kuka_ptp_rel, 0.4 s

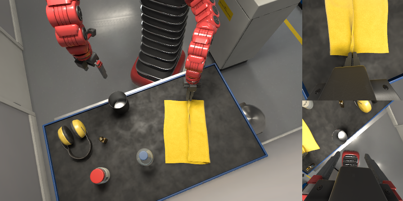R joints 21 36 -25 0 13 -34 31, 663 3 283, 0 0 -100, 0 -100 0, 80. L joints 15 3 25 27 46 -31 22, 519 398 33, 30 14 -94, 42 -91 0, 3. Torso joints 854. Camera 911 393 996, -30 -17 -94, -41 91 -3

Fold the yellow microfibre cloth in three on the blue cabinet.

L: PTP_REL {A1 -0.17, A2 -0.11, A3 0.03, A4 -0.04, A5 -0.28, A6 0.19, A7 0.03}
L: GRIP(28.2)
